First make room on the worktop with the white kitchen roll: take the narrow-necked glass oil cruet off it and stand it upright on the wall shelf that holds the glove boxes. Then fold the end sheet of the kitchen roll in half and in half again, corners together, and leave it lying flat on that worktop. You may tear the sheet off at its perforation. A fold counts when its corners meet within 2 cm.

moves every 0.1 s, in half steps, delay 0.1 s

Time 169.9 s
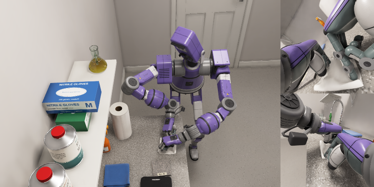C542 R525827500526584452445472421000t521544580i517548625m506544574r490541567e461759555 L506827482455587482588547508000t521456580i517454624m506456574r490460566e608793534

Li499496501
hold
hold
R498494501
R496484499502500499500 Li499495502
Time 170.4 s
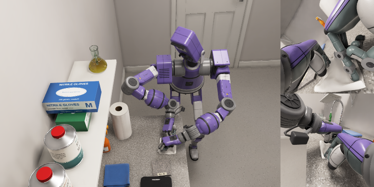C542 R525827500526584453445472421000t521544580i517548625m506544574r490541567e461759556 L506827482455587482588547508000t521456580i518454624m506456574r490460566e608793534

R487472500506498498500 Li499494502
R475466501515494499500i500501500
R458464502523490498500 L500494500
R446466504529490498500 L500484500i499500500
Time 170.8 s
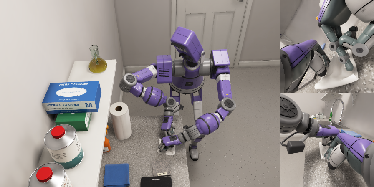C542 R521821500527587459447478418000t521544580i517546624m506544574r490541567e455754565 L506827482455587482588547508000t521456581i517448626m506456574r490460566e608793534

R441472506526490497500 L509474497i500502499
R443480506518492498500i500502501 L521468494i501503499
R457492505510496499500 L542466487i500503499
R475498502 L556470484i500503499
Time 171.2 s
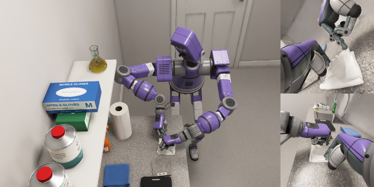C542 R509816502531592476452493412000t521544580i518546624m506544574r490541567e446753578 L509821481455587481588547508000t521456581i517451625m506456574r490460566e612790533

R487500500 L568480482i500501500
L567490486
L556498490
L540502494
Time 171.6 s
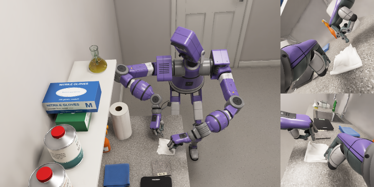C542 R507816502531592477452494412000t521544580i518548625m506544574r490541567e446753580 L522817478455587481588547508000t521456580i517452625m506456574r490460566e622789534

L522500496
hold
hold
hold
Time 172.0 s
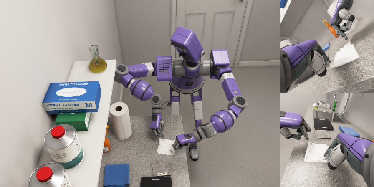C542 R507816502531592476452494412000t521544580i518548625m506544574r490541567e446753580 L526817477455587481588547508000t521456581i517452625m506456574r490460566e624790534

R494502483504498501500 L492502501
R488502462511496500500 L481504500
R482502438516494498500e521484469 L470506500
R479502425518492498500 L466506500
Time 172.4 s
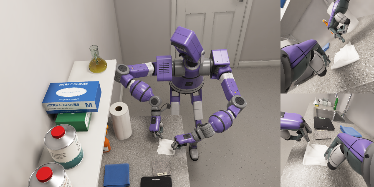C542 R505817495532593484455500411000t521544580i518548625m506544574r490541567e448751576 L523818477455587482588547508000t521456581i517452625m506456574r490460566e621790534

R478506421516492498500 L464508500
R482510426515492499500 L462510501
R486524443 L468516501
R490532461 L473520501
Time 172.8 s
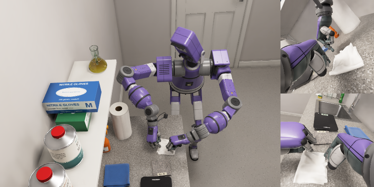C542 R501819481534594496460510409000t521544580i518548625m506544574r490541567e455749566 L515820477455587482588547508000t521456581i517452625m506456574r490460566e614791533

R494532477 L482520502
R496526489 L490516501
R499522496 L496514501
R500518500500500500500 L498514501
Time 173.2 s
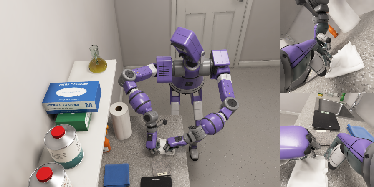C542 R500825478533594495459510409000t521544580i518548625m506544574r490541567e457751563 L513824478455587482588547508000t521456581i517452625m506456574r490460566e612793533

R500512500 L500514500
L500514500
R500502500 L502508499
Ri499501500 L504504499
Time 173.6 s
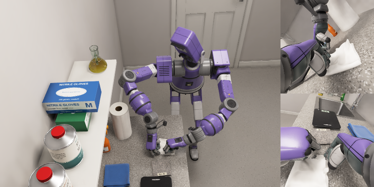C542 R500827477534594495460510409000t521544580i518547624m506544574r490541567e457751562 L513827478455587481588547508000t521456581i517452625m506456574r490460566e611794534

hold
L504502499
L506502498i500501500
L506500498
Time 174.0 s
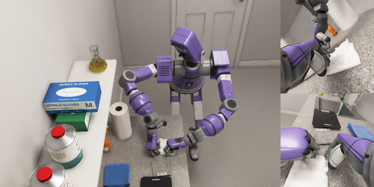C542 R500827478534594495459510409000t521544580i518546624m506544574r490541567e457752562 L513827477455587481588547508000t521456580i517451625m506456574r490460566e612794534

Ri499503501 L506500498
L506500498
hold
Ri499504501 L502500499i500501500
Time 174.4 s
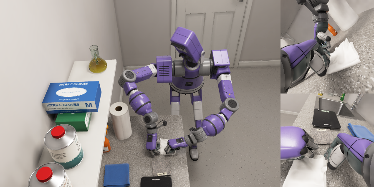C542 R500827478534594495459510409000t521544580i517547624m506544574r490541567e457751562 L515827477455587481588547508000t521456581i517452625m506456574r490460566e613794534

Li500502500
hold
Ri499505501
hold
Li500502500
R499494498i499506502
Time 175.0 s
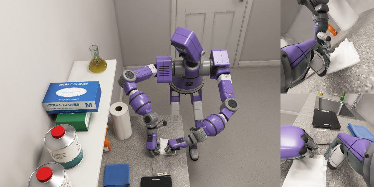C542 R500827478534594495459510409000t521544580i517547624m506544574r490541567e457752562 L515827477455587481588547508000t521456580i517453624m506456574r490460566e613794534

R500484500498500501500 Li500501500
R503476503492500501500i499503501
R507474508484498502500i500498499 L500502500i500499500
R515480512476498504500i501496499 Li500499500
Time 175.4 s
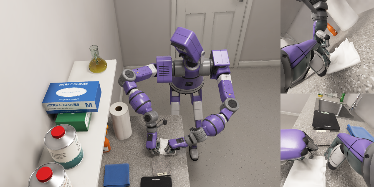C542 R501823478533594492459506409000t521544580i517551626m506544574r490541567e456750565 L515827477455587481588547508000t521456580i517454624m506456574r490460566e613794534

R522488515476498504500
R529498517484498502500i500499500
R531508514 Li500499500
R522516509
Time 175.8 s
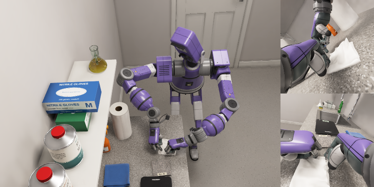C542 R506821481531593479461492408000t521544580i517548625m506544574r490541567e454752566 L515827477455587481588547508000t521456581i517453624m506456574r490460566e613794534

R510520503
R501522502
R498522501 Li500501500
R496514499 Li500503499
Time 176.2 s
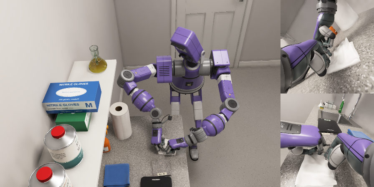C542 R507825481531593479461492408000t521544580i517548625m506544574r490541567e454754565 L515827477455587481588547508000t521456580i517452624m506456574r490460566e613794534

R494508500 Li501505498
R489504500498500501500 Li501506498
R489504500 Li501506498
R489504500500500500500 Li501506498
